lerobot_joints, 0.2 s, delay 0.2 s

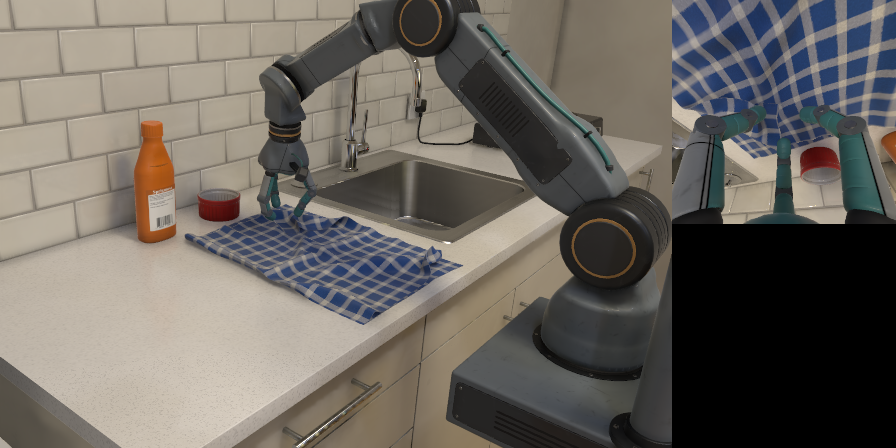R joints -1 45 77 -24 61 -45, 681 -19 974, 12 -11 -99, 83 56 4, 44, tips 0 -32 147, 25 14 147, -25 14 146. Torso joints 536. Camera -139 882 1412, 56 -74 -36, -78 -62 5
{"j1.pos": -0.8, "j2.pos": 44.7, "j3.pos": 76.6, "j4.pos": -24.2, "j5.pos": 60.7, "j6.pos": -44.7, "grip.pos": 31, "thumb_x.pos": 0.0, "thumb_y.pos": -31.7, "thumb_z.pos": 146.8, "index_x.pos": 25.2, "index_y.pos": 14.4, "index_z.pos": 146.6, "middle_x.pos": -24.8, "middle_y.pos": 14.2, "middle_z.pos": 146.5, "t1.pos": 536.1}

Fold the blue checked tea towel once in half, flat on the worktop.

{"j1.pos": -3.3, "j2.pos": 44.5, "j3.pos": 78.6, "j4.pos": -35.3, "j5.pos": 59.1, "j6.pos": -52.6, "grip.pos": 30, "thumb_x.pos": 0.0, "thumb_y.pos": -29.1, "thumb_z.pos": 146.5, "index_x.pos": 25.6, "index_y.pos": 14.4, "index_z.pos": 147.0, "middle_x.pos": -25.3, "middle_y.pos": 14.5, "middle_z.pos": 146.9, "t1.pos": 536.1}
